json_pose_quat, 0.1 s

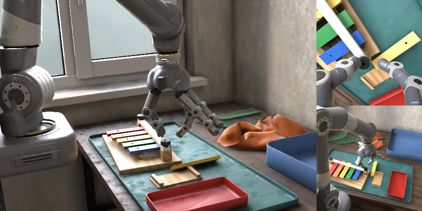R 406 -119 864, 0 0 -100, 76 -65 0, 30, tips 0 -28 176, 30 124 158, 0 25 178, -30 124 157. Camera 22 -1067 1197, 34 91 -25, 93 -36 -5
{"arm": {"position": [0.406, -0.119, 0.864], "rotation": [0.000, -0.909, -0.417, 0.002], "gripper": 0.030, "thumb": [0.000, -0.028, 0.176], "index": [0.030, 0.124, 0.158], "middle": [0.000, 0.025, 0.178], "ring": [-0.030, 0.124, 0.157]}}

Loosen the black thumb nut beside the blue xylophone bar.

{"arm": {"position": [0.403, -0.119, 0.864], "rotation": [-0.002, -0.976, -0.219, -0.001], "gripper": 0.033, "thumb": [0.000, -0.030, 0.176], "index": [0.030, 0.125, 0.157], "middle": [0.000, 0.027, 0.178]}}
